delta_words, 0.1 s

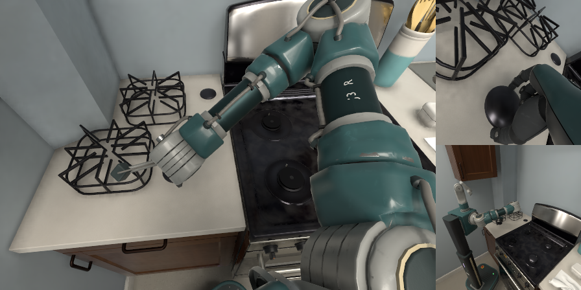R -114 488 295, 0 100 -1, -31 1 95, 48, tips 15 4 124, 15 89 125, 6 45 63, -10 43 56, -22 42 51. Base. Head -31 52. Camera 555, 0 79 61, 100 0 0

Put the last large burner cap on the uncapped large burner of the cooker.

R right 37 up 4 away 38 ccw 5 close 15t500513500i501488500m500499500r500500500l500500501 B500500500
